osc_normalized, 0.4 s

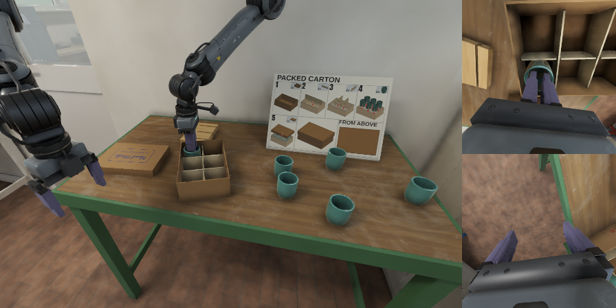R 228 -199 133, 0 0 -100, -73 69 0, 94. L 26 93 82, -1 -1 -100, 92 -39 0, 13. Base. Camera 679 31 484, -78 25 -57, 32 95 -2

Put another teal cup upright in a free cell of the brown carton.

[0.000, 0.000, 0.000, 0.000, 0.000, 0.000, -1.00, 0.215, 0.330, 0.235, 0.006, -0.003, -0.034, 0.85, 0.000, 0.000, 0.000]
